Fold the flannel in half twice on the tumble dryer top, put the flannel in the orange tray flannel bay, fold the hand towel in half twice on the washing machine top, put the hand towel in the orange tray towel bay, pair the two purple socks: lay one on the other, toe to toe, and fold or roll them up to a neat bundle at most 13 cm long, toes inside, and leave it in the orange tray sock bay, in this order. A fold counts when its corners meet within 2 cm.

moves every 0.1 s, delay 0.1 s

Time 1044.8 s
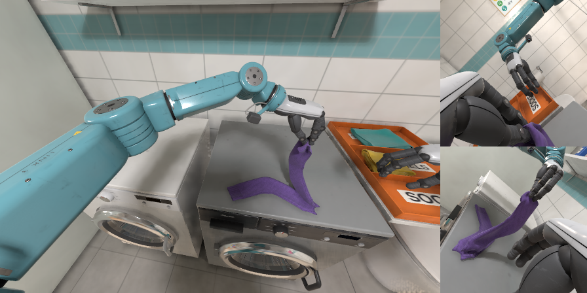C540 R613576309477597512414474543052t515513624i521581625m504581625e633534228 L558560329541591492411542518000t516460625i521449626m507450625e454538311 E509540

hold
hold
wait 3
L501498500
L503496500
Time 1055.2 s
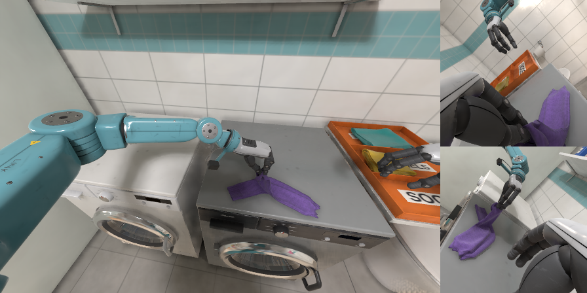C540 R613575309477597512414474543052t515513624i521581625m504581625e633534227 L533589327537593499407537503000t516460625i521449626m507450625e425544311 E509540

L503496500500501500500
L504493501500502499500
L505491501500502499500
L508488502500502499500
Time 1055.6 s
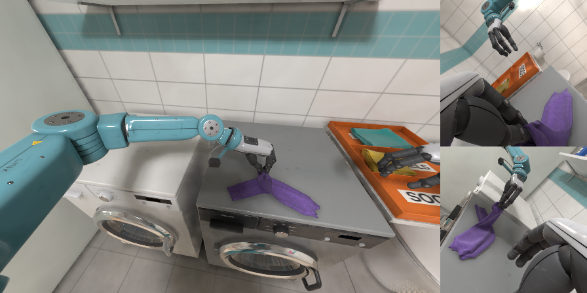C540 R613575309477597512414474543052t515513624i521581625m504581625e633534227 L534587328538593498408538505000t516460625i521449626m507450625e426545311 E509540

L510487502500503499500
L510487502500503499500e511497501
L510487502500503499500
L510487502500503499500
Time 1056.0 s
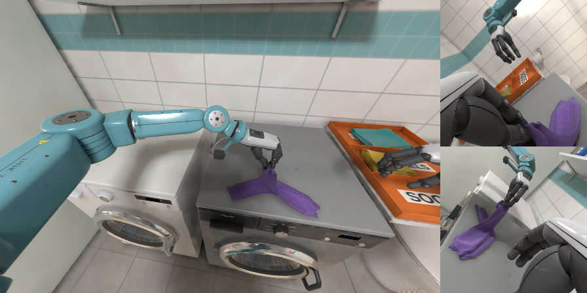C540 R613576309477597512414474543052t515513624i521581625m504581625e633534227 L539581329539592497408539509000t516460625i521449626m507450625e431544312 E509540

L510488503500503499500
L510487503500503499500
L509488503500503499500
L509488502500503499500
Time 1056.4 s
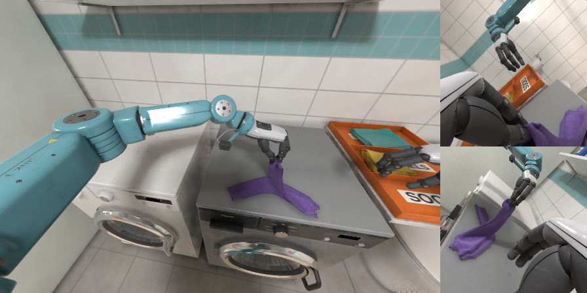C540 R613576309477597512414474543052t515513624i521581625m504581625e633534227 L543576330540592495409540513000t516460625i521449626m507450625e436544312 E509540

L510488503500502499500
L511488503500502499500
L512488503500502499500
L512489504500502499500
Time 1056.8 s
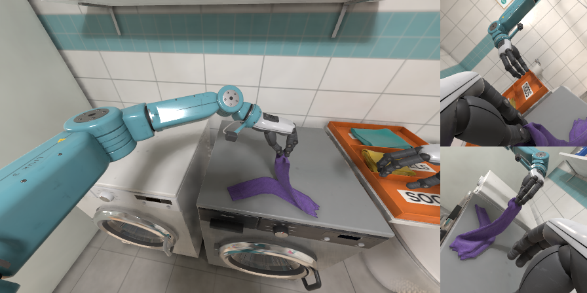C540 R613576309477597512414474543052t515513624i521581625m504581625e633534227 L547571331541591493410542516000t516460625i521449626m507450625e442543312 E509540

L512489504500503499500
L511489504500503499500
L509490505500503499500
L506497508500504499500
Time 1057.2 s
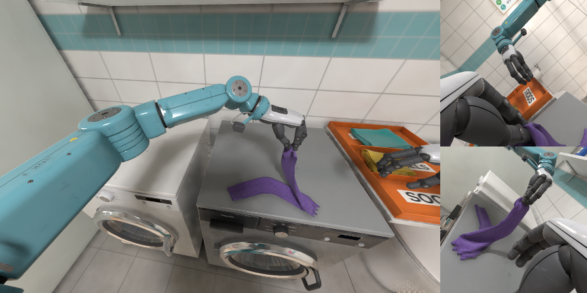C540 R613576309477597512414474543052t515513624i521581625m504581625e633534227 L552567333542590491412543519000t516460625i521449626m507450625e449542312 E509540

L502504510500504499500
L496510508500501500500
L491511505e490503502
L489512502500498500500
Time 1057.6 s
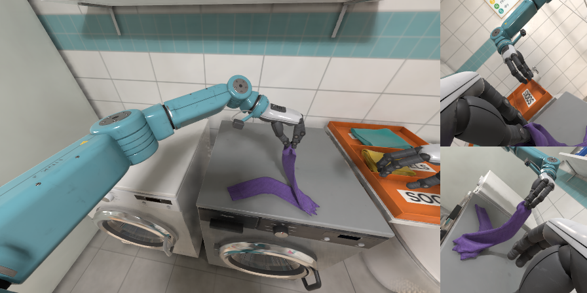C540 R613575309477597512414474543052t515513624i521581625m504581625e633534227 L551569336542590490412543522000t516460625i521449626m507450625e451544311 E509540

L489512502500498501500
L490513501500498501500
L490513501
L490513501500498500500
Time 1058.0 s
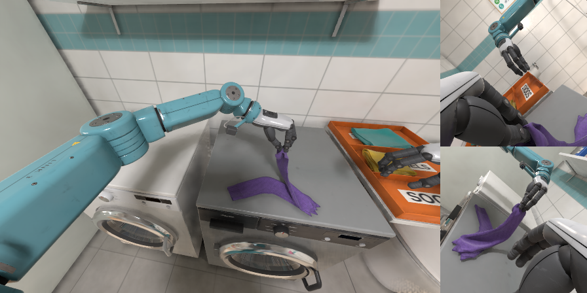C540 R613575309477597512414474543052t515513624i521581625m504581625e633534227 L546574336542590491412543519000t516460625i521449626m507450625e445546312 E509540

L490513500500498501500
L490513500
L491513500500499502500
L491513500501498502500
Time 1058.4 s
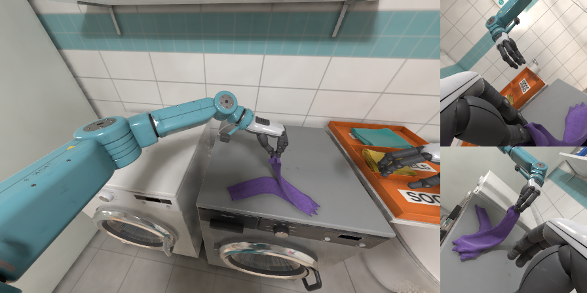C540 R613575309477597512414474543052t515513624i521581625m504581625e633534227 L542580336540591492410541517000t516460625i521449626m507450625e440549312 E509540

L492512499501498502500
L491513499
L491513499500499502500e491501499
L492512499
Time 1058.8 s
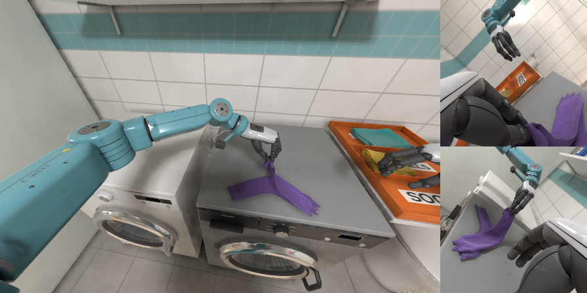C540 R613575309477597512414474543052t515513624i521581625m504581625e633534227 L539586336538592494409539515000t516460625i521449626m507450625e436551311 E509540

L493509499500499501500
L495508499500499501500
L496506499
hold
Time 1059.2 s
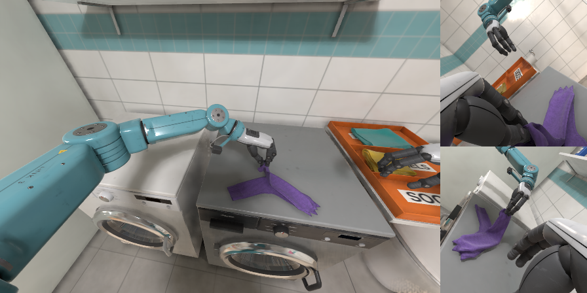C540 R613575309477597512414474543052t515513624i521581625m504581625e633534227 L536589336537593494408537514000t516460625i521449626m507450625e434551311 E509540

hold
hold
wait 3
L501498500
L502496500
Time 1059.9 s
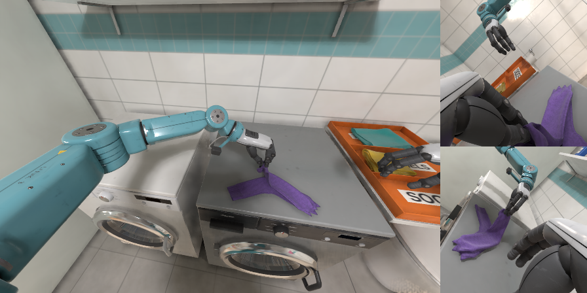C540 R613575309477597512414474543052t515513624i521581625m504581625e633534227 L536589336537593494408537514000t516460625i521449626m507450625e434551311 E509540

L504494499
L505493499500500499500
L505491498
L506489498500500499500
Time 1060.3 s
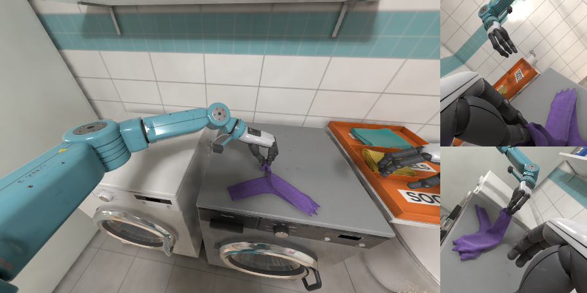C540 R613575309477597512414474543052t515513624i521581625m504581625e633534227 L538586335538592494409538514000t516460625i521449626m507450625e435550311 E509540

L507488498
L507488498500500499500
L507488498
L506489498500501499500
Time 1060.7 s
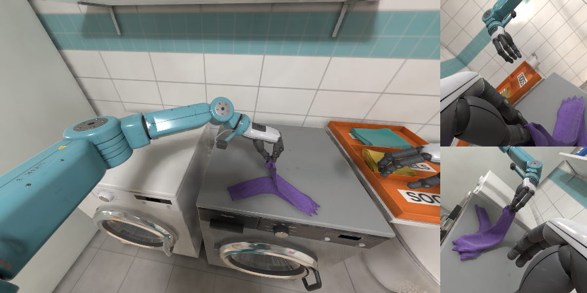C540 R613575309477597512414474543052t515513624i521581625m504581625e633534227 L541581334539592494409539514000t516460625i521449626m507450625e437548312 E509540

L506490499500501499500e505493500
L507490499
L508489498500500499500
L508489497
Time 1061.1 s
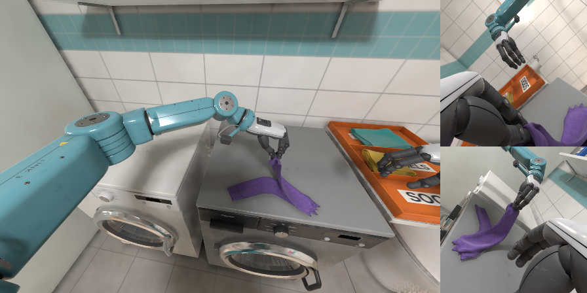C540 R613576309477597512414474543052t515513624i521581625m504581625e633534227 L544577334540592494410540515000t516460625i521449626m507450625e439546312 E509540

L507489498500501499500
L507489498500501499500
L508489498499501499500
L508489498499501499500
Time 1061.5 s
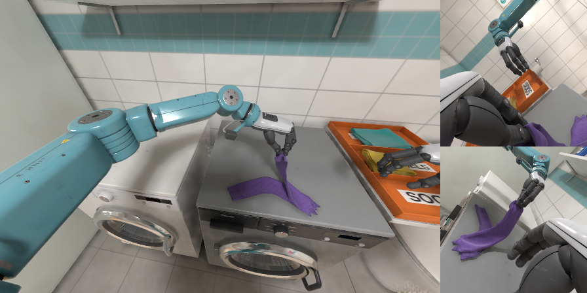C540 R613575309477597512414474543052t515513624i521581625m504581625e633534227 L547572333541591493410542516000t516460625i521449626m507450625e442544312 E509540

L508489497
L508490497500500498500
L508490497
L508490498500501499500
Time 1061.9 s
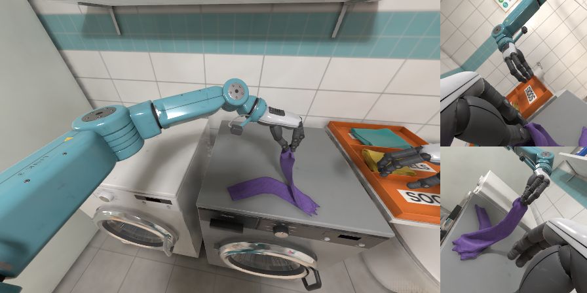C540 R613575309477597512414474543052t515513624i521581625m504581625e633534227 L551568331543590492411543516000t516460625i521449626m507450625e445542312 E509540

L509490498500501499500
L509490498500501499500
L508490498500501499500
L508491498500501499500
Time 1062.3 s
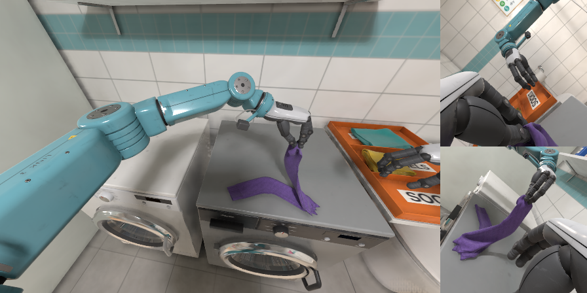C540 R613575309477597512414474543052t515513624i521581625m504581625e633534227 L554563331544590491412544517000t516460625i521449626m507450625e449541312 E509540

L509491497e508493499
L509490497500500499500
L509490497500501499500
L509491497500501499500
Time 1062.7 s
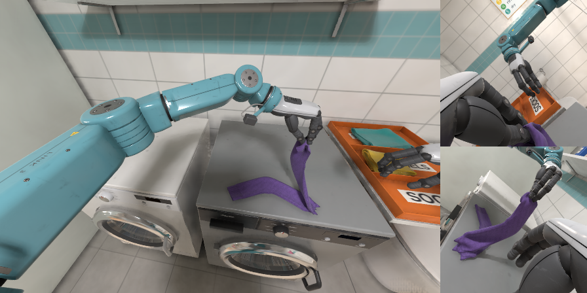C540 R613575309477597512414474543052t515513624i521581625m504581625e633534227 L558559329545589491413546518000t516460625i521449626m507450625e453538311 E509540

L510491497500501499500
L509490497
L509491498500500499500
L509491498500501499500
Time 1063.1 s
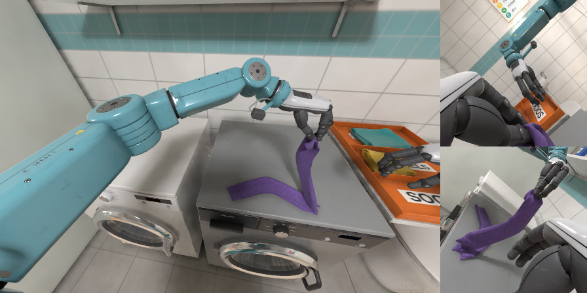C540 R613575309477597512414474543052t515513624i521581625m504581625e633534227 L562555328546588490414547519000t516460625i521449626m507450625e457536310 E509540

L510492497500501499500e511493496
L510492497500501499500
L510492497e510492496
L511493497500501499500
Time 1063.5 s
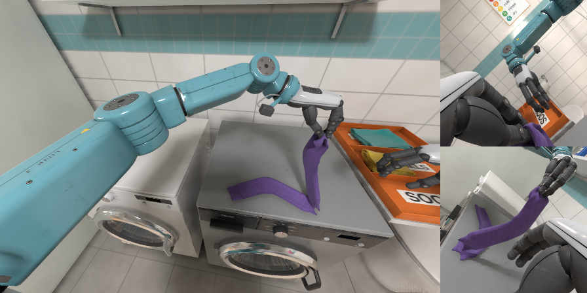C540 R613576309477597512414474543052t515513624i521581625m504581625e633534228 L566552327546588490414548520000t516460625i521449626m507450625e462534309 E509540

L512494497
L512495496499500499500
L511496496
L509497498500500498500
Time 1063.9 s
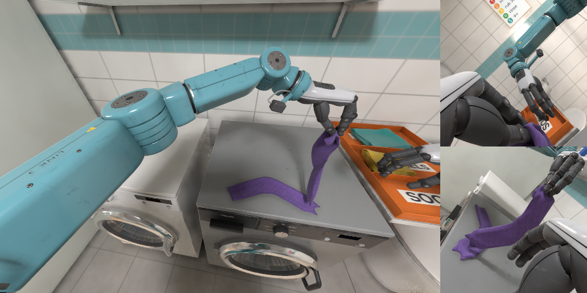C540 R613575309477597512414474543052t515513624i521581625m504581625e633534227 L571549325547587489415549520000t516460625i521449626m507450625e467533306 E509540

L507498498
L505499499
L503500499
hold
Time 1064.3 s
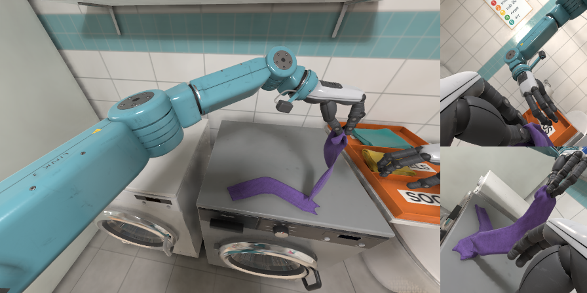C540 R613576309477597512414474543052t515513624i521581625m504581625e633534227 L574549325549587489416550521000t516460625i521449626m507450625e469533305 E509540

hold
hold
hold
hold
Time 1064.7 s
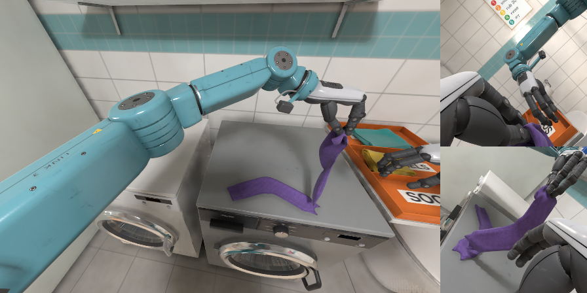C540 R613576309477597512414474543052t515513624i521581625m504581625e633534227 L574549325549587489416550520000t516460625i521449626m507450625e469533305 E509540

hold
L501500499
L501501498
L502502496e499497500
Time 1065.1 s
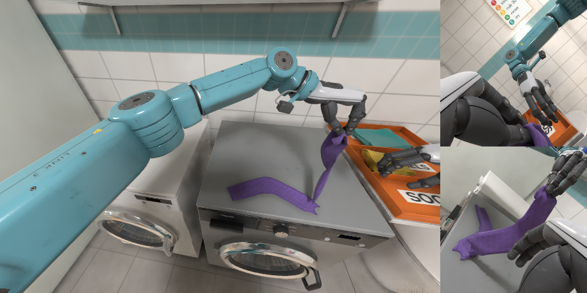C540 R613576309477597512414474543052t515513624i521581625m504581625e633534227 L574549324549587489416550520000t516460625i521449626m507450625e469533305 E509540

L501504496
L499506497
L496508499499500500500
L494506500
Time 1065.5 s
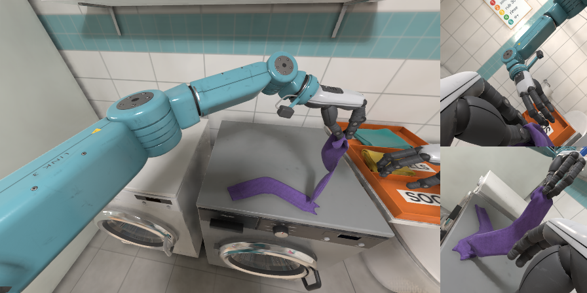C540 R613576309477597512414474543052t515513624i521581625m504581625e633534227 L574552323549587488416550520000t516460625i521449626m507450625e467534306 E509540

L492505501
L492505501
L492506501500500501500
L492505502
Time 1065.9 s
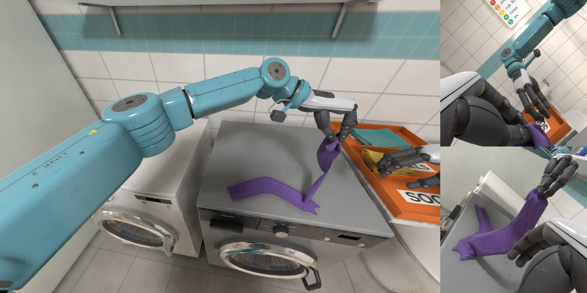C540 R613576309477597512414474543052t515513624i521581625m504581625e633534227 L570554324548587488415550520000t516460625i521449626m507450625e463535308 E509540

L492504501500499501500
L492503502
L493503502
L493504502500500501500
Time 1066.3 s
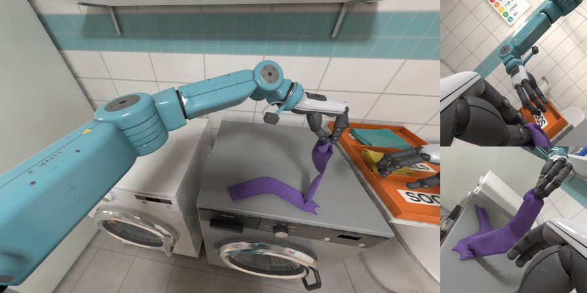C540 R613576309477597512414474543052t515513624i521581625m504581625e633534227 L567556325548587489415549519000t516460625i521449626m507450625e460536309 E509540

L492504502
L492504502501499501500
L492505503
L492505502500499501500
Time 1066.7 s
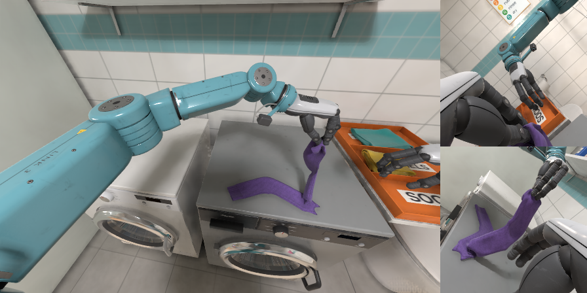C540 R613576309477597512414474543052t515513624i521581625m504581625e633534227 L564557326547588490414548519000t516460625i521449626m507450625e456536310 E509540

L492505502
L492504502
L493505502500500501500e492498501
L493505503
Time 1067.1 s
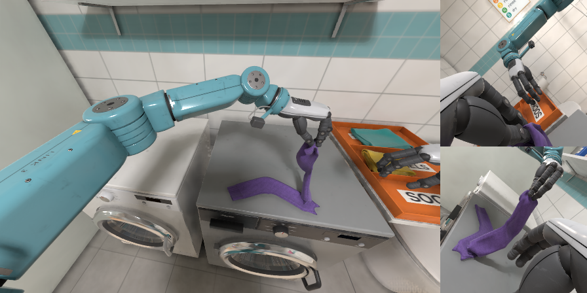C540 R613576309477597512414474543052t515513624i521581625m504581625e633534227 L560559326546588490413547518000t516460625i521449626m507450625e453537311 E509540

L494505503
L494505503500500500500
L493505504
L493506504500499501500
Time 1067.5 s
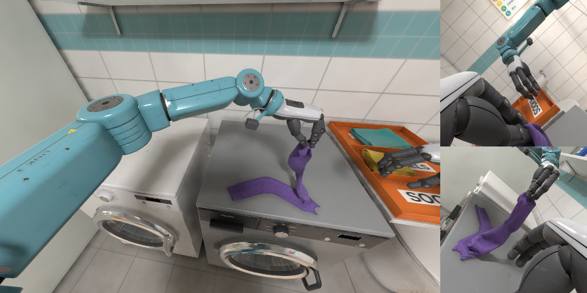C540 R613575309477597512414474543052t515513624i521581625m504581625e633534227 L557561328546589491413546518000t516460625i521449626m507450625e450537311 E509540

L494506504
L494506504
L494506504
L494507503
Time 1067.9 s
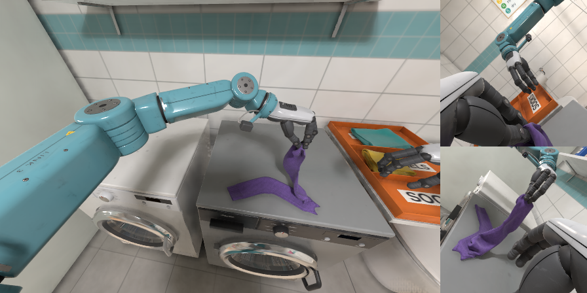C540 R613575309477597512414474543052t515513624i521581625m504581625e633534227 L555564329545589491413546517000t516460625i521449626m507450625e448539312 E509540

L494507503
L494507502500499501500
L494506502
L494506502
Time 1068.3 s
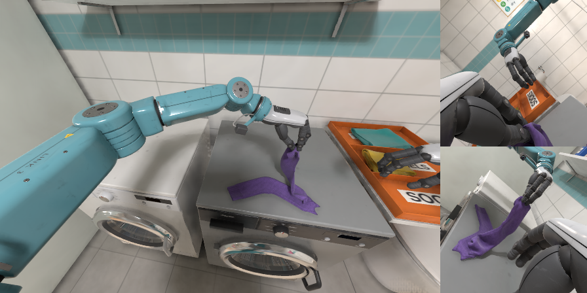C540 R613575309477597512414474543052t515513624i521581625m504581625e633534227 L552567330544589491412545516000t516460625i521449626m507450625e446540312 E509540

L494507501500499500500
L494507501500499501500
L494507501501499501500
L494507501501499501500
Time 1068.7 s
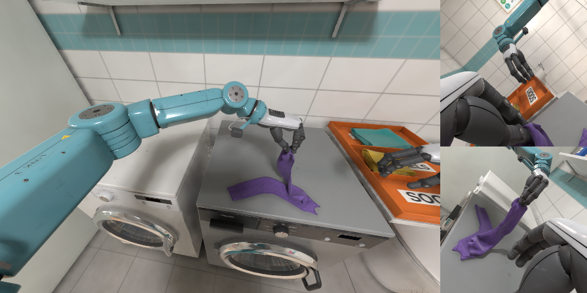C540 R613575309477597512414474543052t515513624i521581625m504581625e633534227 L550570331544590493412544515000t516460625i521449626m507450625e443542312 E509540

L494507500500499501500
L494507501
L495507501500499501500
L495507501
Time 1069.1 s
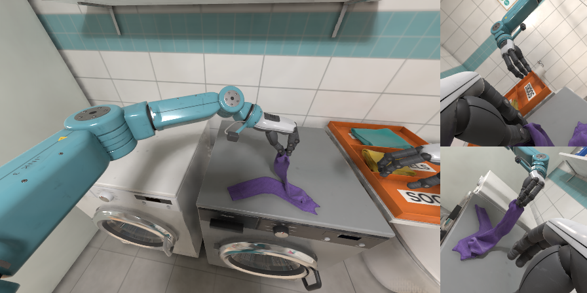C540 R613575309477597512414474543052t515513624i521581625m504581625e633534227 L547573331542590493411543514000t516460625i521449626m507450625e440543312 E509540

L495507501500499500500e494498500
L494507501500499500500
L494506500500499501500
L494506500500499501500
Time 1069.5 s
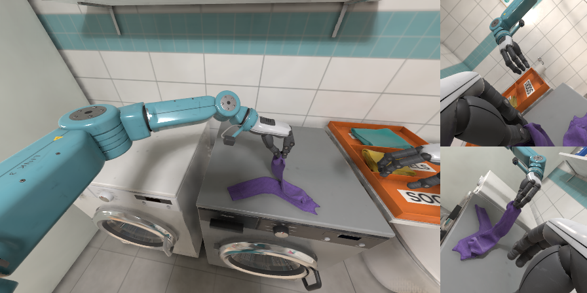C540 R613575309477597512414474543052t515513624i521581625m504581625e633534227 L545576332542591494410542513000t516460625i521449626m507450625e438542312 E509540

L494507501500499501500
L494508501500499501500
L495507501500499501500
L495507501500499501500
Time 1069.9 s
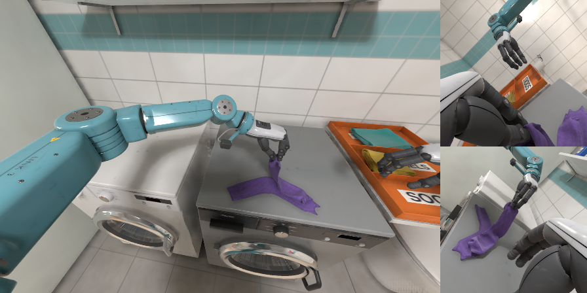C540 R613575309477597512414474543052t515513624i521581625m504581625e633534227 L542579332541591495410541511000t516460625i521449626m507450625e436543312 E509540

L495507500500499501500
L495508500500499501500
L495508500500499501500
L494508500500499501500
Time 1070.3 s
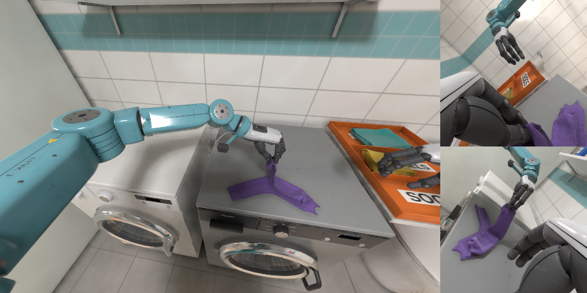C540 R613575309477597512414474543052t515513624i521581625m504581625e633534227 L540582332540592495409540510000t516460625i521449626m507450625e434544312 E509540

L495508500
L495508500500499501500
L495508500
L495507500501499501500
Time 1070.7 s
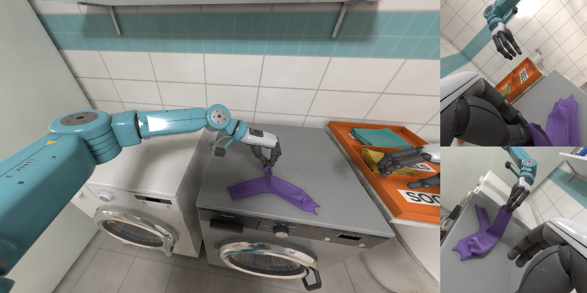C540 R613575309477597512414474543052t515513624i521581625m504581625e633534227 L538585332539592496408539509000t516460625i521449626m507450625e432545312 E509540

L495508499
L496507499500499501500
L496507499
L497504500500500501500
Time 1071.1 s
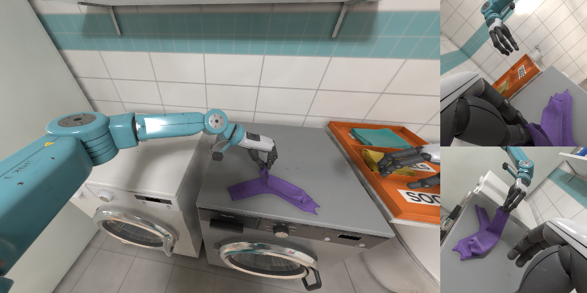C540 R613575309477597512414474543052t515513624i521581625m504581625e633534227 L536589332538593497408538507000t516460625i521449626m507450625e430546311 E509540

L498503500500500501500
L499501500
hold
hold
hold
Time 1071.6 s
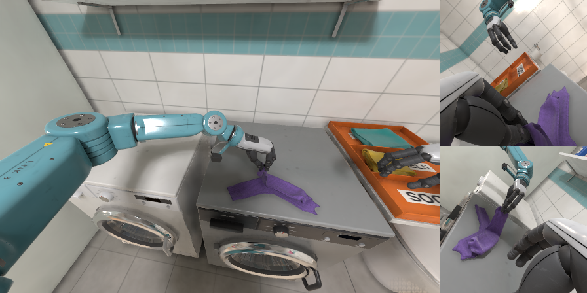C540 R613575309477597512414474543052t515513624i521581625m504581625e633534227 L535589332537593497407537507000t516460625i521449626m507450625e430546311 E509540

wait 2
L501498500
L502496499
L504494499500501499500
L505492499
L506490499500501499500
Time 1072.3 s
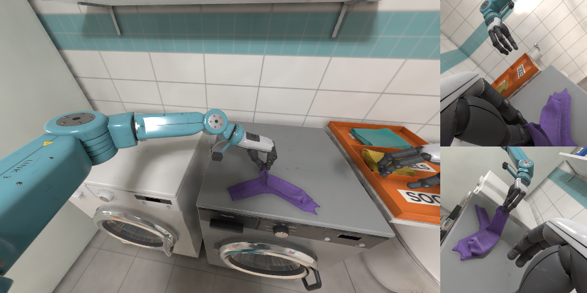C540 R613575309477597512414474543052t515513624i521581625m504581625e633534227 L536587332538593496408538508000t516460625i521449626m507450625e431545312 E509540

L507489499500501499500
L507489499500501499500
L507488499500501499500
L508488499500502499500e507493501
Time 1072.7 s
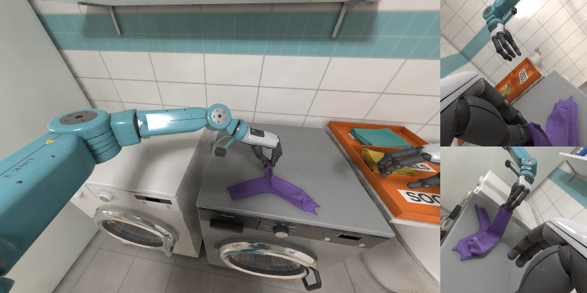C540 R613575309477597512414474543052t515513624i521581625m504581625e633534227 L539583331539592496408539509000t516460625i521449626m507450625e433544312 E509540

L508489498
L507489498500501499500
L506488498500501499500
L507488498500501499500
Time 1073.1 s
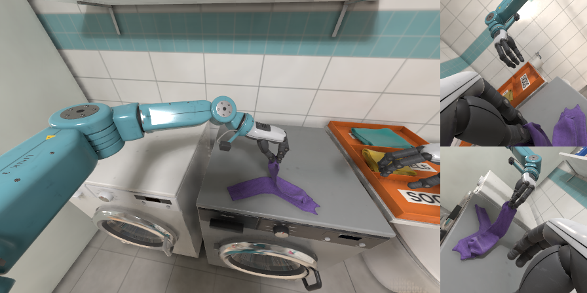C540 R613575309477597512414474543052t515513624i521581625m504581625e633534227 L542577330540592495409540511000t516460625i521449626m507450625e435541312 E509540

L508488498500501499500
L508489498500502499500
L507489499500502498500
L507489499
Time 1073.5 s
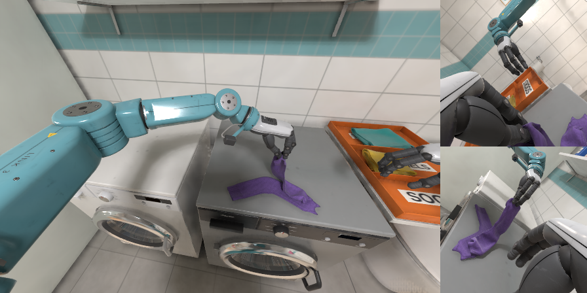C540 R613575309477597512414474543052t515513624i521581625m504581625e633534227 L546572329541591494410541513000t516460625i521449626m507450625e438540312 E509540

L507488499500501499500
L507488498500502499500
L507489498
L508489498500501499500
